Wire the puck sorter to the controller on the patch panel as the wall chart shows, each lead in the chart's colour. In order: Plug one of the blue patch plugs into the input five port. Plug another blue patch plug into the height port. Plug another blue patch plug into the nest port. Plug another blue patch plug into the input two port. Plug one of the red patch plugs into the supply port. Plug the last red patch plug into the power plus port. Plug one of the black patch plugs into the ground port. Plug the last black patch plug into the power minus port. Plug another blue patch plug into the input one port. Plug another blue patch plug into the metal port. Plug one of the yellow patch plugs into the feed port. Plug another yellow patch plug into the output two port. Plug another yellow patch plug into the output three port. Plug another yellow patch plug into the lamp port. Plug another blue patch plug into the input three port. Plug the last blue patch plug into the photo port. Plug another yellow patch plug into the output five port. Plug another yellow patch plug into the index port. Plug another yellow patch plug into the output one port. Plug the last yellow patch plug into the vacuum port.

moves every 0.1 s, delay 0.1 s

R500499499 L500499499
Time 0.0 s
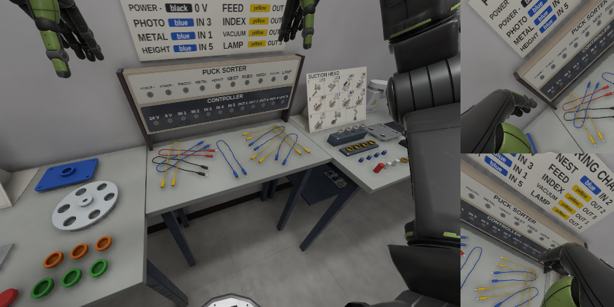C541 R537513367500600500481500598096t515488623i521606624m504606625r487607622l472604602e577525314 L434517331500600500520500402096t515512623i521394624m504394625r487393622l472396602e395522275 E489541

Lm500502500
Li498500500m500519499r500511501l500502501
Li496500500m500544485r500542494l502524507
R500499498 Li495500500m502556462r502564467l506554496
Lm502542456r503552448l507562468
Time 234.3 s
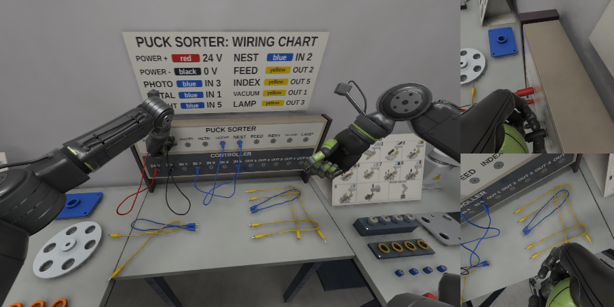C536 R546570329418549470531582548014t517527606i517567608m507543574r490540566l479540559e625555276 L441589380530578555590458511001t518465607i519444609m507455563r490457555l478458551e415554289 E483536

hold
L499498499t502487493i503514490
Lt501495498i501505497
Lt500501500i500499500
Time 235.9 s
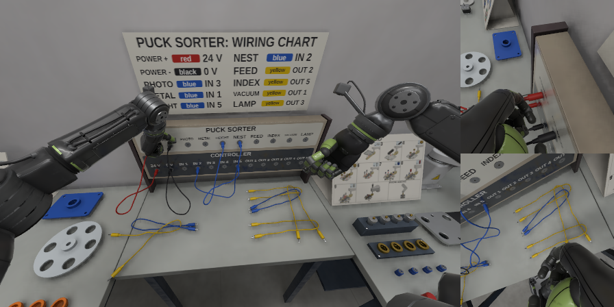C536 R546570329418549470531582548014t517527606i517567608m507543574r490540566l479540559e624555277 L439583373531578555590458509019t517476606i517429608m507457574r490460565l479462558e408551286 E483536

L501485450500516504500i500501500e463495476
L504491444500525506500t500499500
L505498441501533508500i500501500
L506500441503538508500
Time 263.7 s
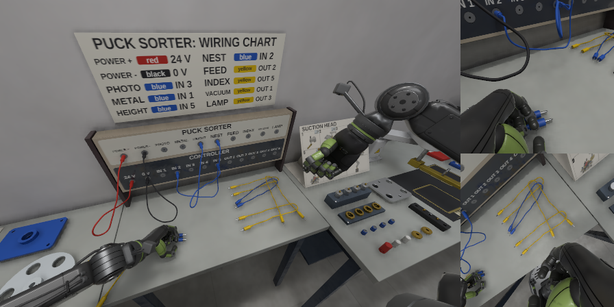C536 R546570330418549470531582548014t517527606i517567608m507543574r490540566l479540559e624555278 L452652320553585505507502400000t518466607i520445605m506457574r490459566l479461559e377591240 E483536

Lt500496500i499501503
Lt500497500i500502503
Lt500497500i500502502
Lt500496500i500502502
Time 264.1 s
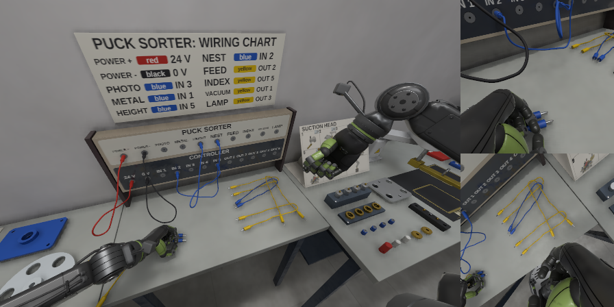C536 R546570330418549470531582548014t517527606i517567608m507543574r490540566l479540559e624555278 L452652320553585505507502400000t518463607i520450605m506457574r490459566l479461559e377590240 E483536

Lt500495500i500501502
Lt500494499i500502501
Lt500494499
L499505497t500493498i500502500
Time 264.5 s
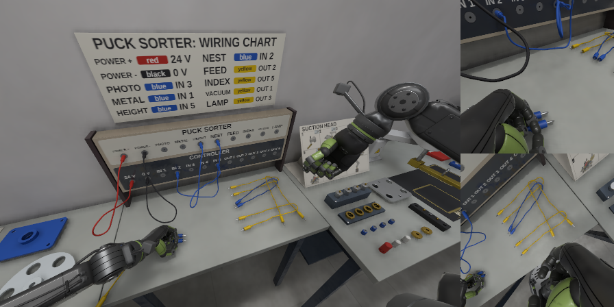C536 R546570330418549470531582548014t517527606i517567608m507543574r490540566l479540559e624555278 L452652320553585505507502400000t517461608i520450607m506457574r490459566l479461559e377590240 E483536

L499503498
L499500498t500492498
L499496498t501495497i500501500
L499489498t502490493i501507496m500500498r500500498l500499499
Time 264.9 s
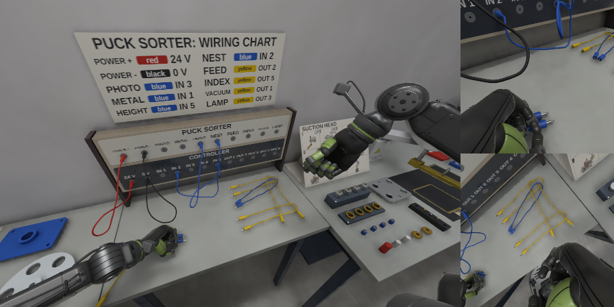C536 R546570330418549470531582548014t517527606i517567608m507543574r490540566l479540559e624555278 L452651319552585504508500400000t517459609i519449608m506457574r490459566l479461559e377590240 E483536

L500483498t503484488i503513491m500500497r500500497l500500497
L500487498t504480485i504517487m500500497l501500497
L500494499t503486491i502512492m500500497r500500497l501500497
Lt503486491m500500497r500500497l501499498
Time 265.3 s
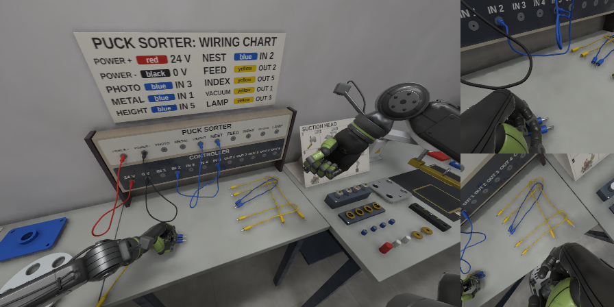C536 R546570330418549470531582548014t517527606i517567608m507543574r490540566l479540559e624555278 L452646319552585504507500400000t517458607i519449608m506456570r490459563l479461556e376587240 E483536

Lm500500497l500500498
Lm500500497r500500497l500499498
Lm500500497
Lr500499498
Lm500499498r500499498l500499499
hold
Lr500499499
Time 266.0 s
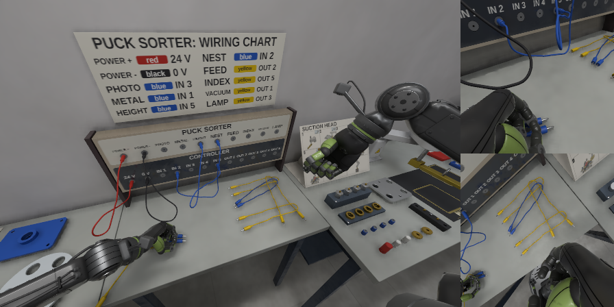C536 R546570330418549470531582548014t517527606i517567608m507543574r490540566l479540559e624555278 L452646319552585504507500400000t517458607i519449608m506455565r490458558l478459553e376587240 E483536

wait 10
L496497502t503487491i503511492
L492496506t502493495i501505496m500500502r500500502l500500502
L489495508t501509499i499489499m500501507r500503504l500500503
L490495507t500515500i498485500m500501505r500502507l500501503
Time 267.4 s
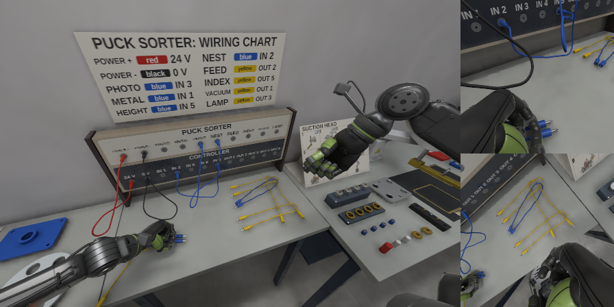C536 R546570330418549470531582548014t517527606i517567608m507543574r490540566l479540559e624555277 L449645322552585504507500400000t517461606i519445606m506456569r490460561l478459555e375586240 E483536

L493497504t500514501i498486501m500500503l500501503
Lt500509501m500500502
Ll500500502
Lm500500504r500500501l500500502
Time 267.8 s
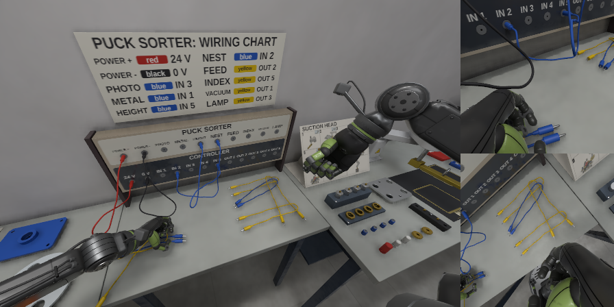C536 R546570329418549470531582548014t517527606i517567608m507543574r490540566l479540559e624555277 L448645323552585504507500400013t517473607i517433608m506456572r490460565l478460558e375584241 E483536

L500499499
L502502503500501500500
L504505507l501501501
L506509510500502500500
L507512512500503500500
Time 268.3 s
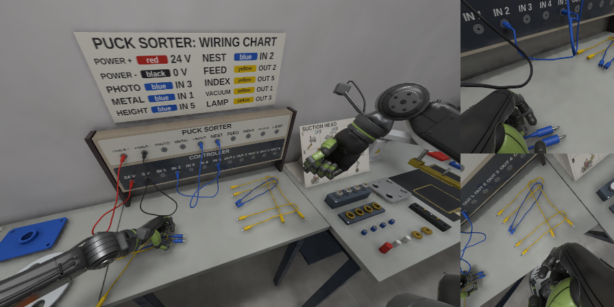C536 R546570330418549470531582548014t517527606i517567608m507543574r490540566l479540559e625555278 L449646325552585503506500400013t517473607i517433608m506456575r490460566l479461559e377586244 E483536

L506513509
L503512503
L501509499
L500510497500500500500
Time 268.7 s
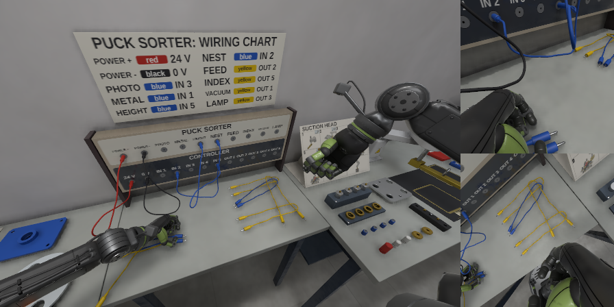C536 R546570329418549470531582548014t517527606i517567608m507543574r490540566l479540559e624555277 L451651328553585502504500400012t519472605i517433608m506456575r490460566l479461560e379588247 E483536

Lt498503502
Lt498499503i501505500
Lt498500503
Lt498500503i501505500
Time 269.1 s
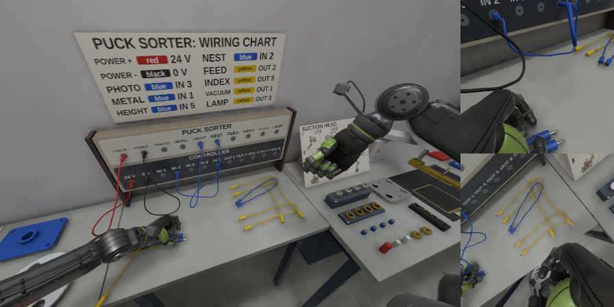C536 R546570330418549470531582548014t517527606i517567608m507543574r490540566l479540559e624555278 L451652329553585502504500400006t520467604i518437608m506456575r490460566l479461560e379588248 E483536

Lt498500503i501505500
Lt497500503i500505500
Lt497500503i500505500
Lt497500503i500505500
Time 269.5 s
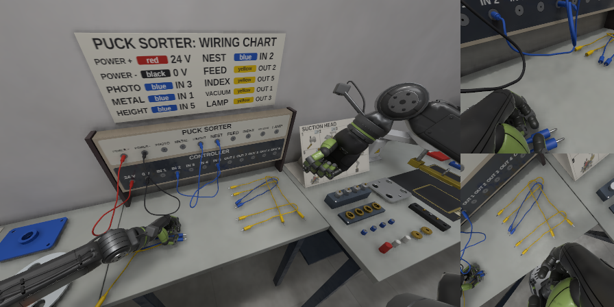C536 R546570330418549470531582548014t517527606i517567608m507543574r490540566l479540559e624555278 L451652329553585502503500400000t520463604i518441608m506456575r490460566l479461560e379588248 E483536

Lt498500503i501505500
Lt498500503i500501500
L500507497t498499503
hold
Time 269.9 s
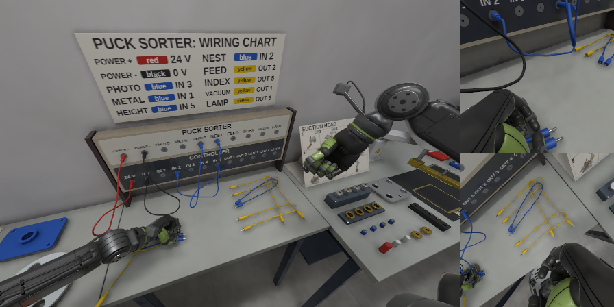C536 R546570330418549470531582548014t517527606i517567608m507543574r490540566l479540559e624555278 L451652329553585503503501400000t520461603i518443610m506456575r490460566l479461560e379588248 E483536

hold
L500506497t498503503i501506497m500500499
L500505497t499497499i503512492m500500497r500500498l500500498
L500503497t499491496i504518488r500500497
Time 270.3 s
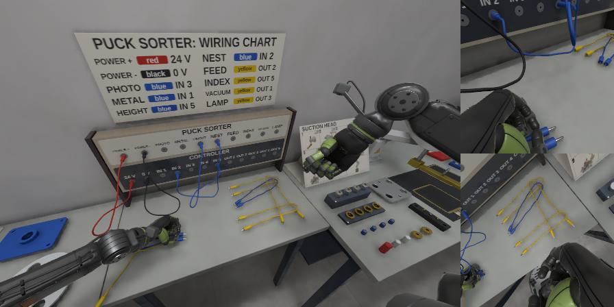C536 R546570330418549470531582548014t517527606i517567608m507543574r490540566l479540559e624555278 L451652329553585503504501400000t520460603i518442610m506456574r490460566l479461560e379588248 E483536

L500499497t500488495i504519487m500500497l501500497
L500494497i502515491m500500497r500500497
L500488497t500491496i502511494m500500497r500500497l501499497e497491502
L500483498t500490495i502512493m500500497r500500497
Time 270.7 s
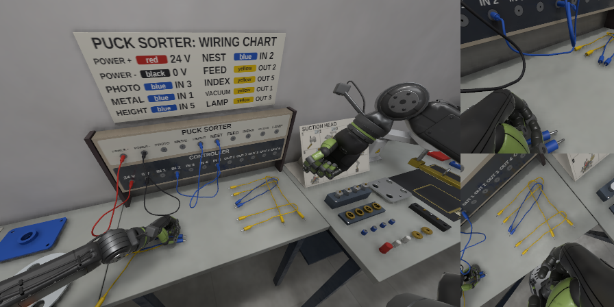C536 R546570330418549470531582548014t517527606i517567608m507543574r490540566l479540559e624555277 L451650328553585502504500400000t519458603i519449606m506456570r490460563l479461556e378587247 E483536

L499487498t501488494i503513492m500500497r500500497l500500498
Lt501487493i503513491m500500497r500500497l500500498
Lt501486492i503514490m500500497l500500498
Lt501485491i503515489m500500497r500499498l500499498
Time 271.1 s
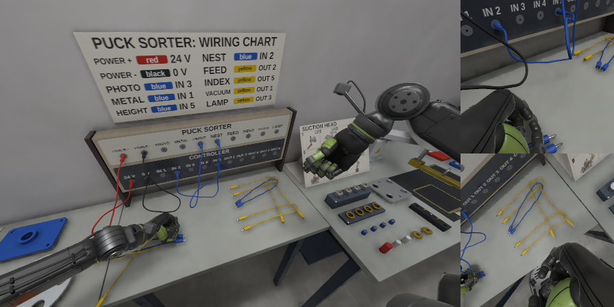C536 R546570329418549470531582548014t517527606i517567608m507543574r490540566l479540559e624555277 L451647328553585502504500400000t519458604i519449607m507456566r491460559l479460554e378585247 E483536

L499499499t501486491
L496497495t500491494i502509493m500500501r500499501l500500501
L492496490t499500499i500500498m500500502r500500502l500501504
L490495486t499513503i498485501m500501509r499500505
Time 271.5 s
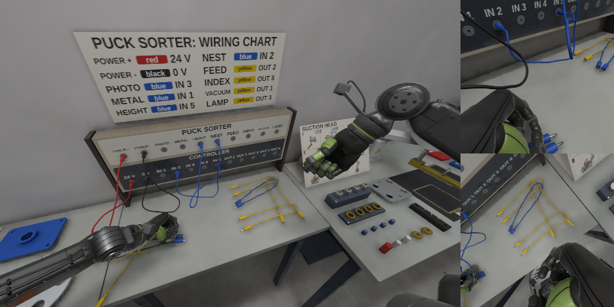C536 R546570329418549470531582548014t517527606i517567608m507543574r490540566l479540559e624555277 L450646326553585502504500400000t519458604i519449607m507456565r491460559l479460554e376584245 E483536

L490496486t499512501i498484501l500501506
L494497491t499513502
Lm500499503r500500502
L499499499r500500502
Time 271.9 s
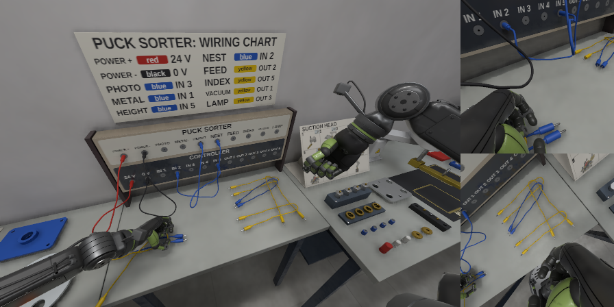C536 R546570330418549470531582548014t517527606i517567608m507543574r490540566l479540559e625555278 L447645323553585502504500400012t517472606i518433608m507457573r490460563l478461559e375582242 E483536

Lr500500502
Lr500500502
L500499499
L502502502
L504505507500499500500
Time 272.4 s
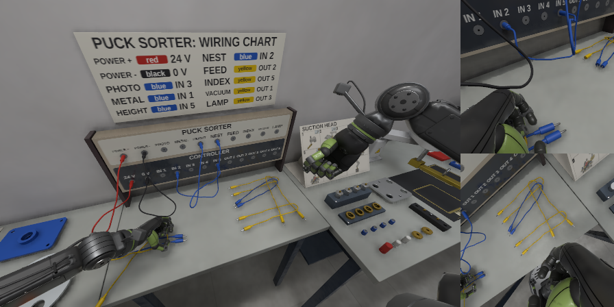C536 R546570329418549470531582548014t517527606i517567608m507543574r490540566l479540559e625555278 L447645323553585502504500400014t517473606i517433608m507456574r490460566l478461560e375583242 E483536

L507510511500498500500
L508513513500498500500
L506515509500498500500
L503513504
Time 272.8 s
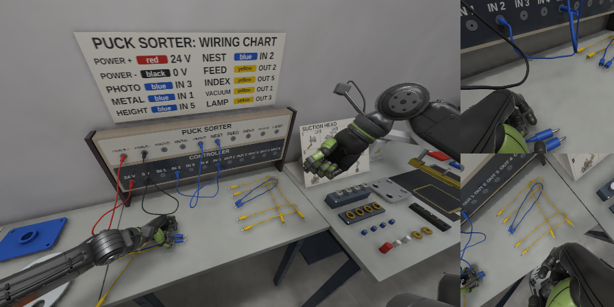C536 R546570330418549470531582548014t517527606i517567608m507543574r490540566l479540559e624555277 L450650328553585503506500400014t517473606i517433608m507456574r490460566l478461560e379588246 E483536

L501509500
L500507499
L501506498t499502502
Lt499497502i500505500
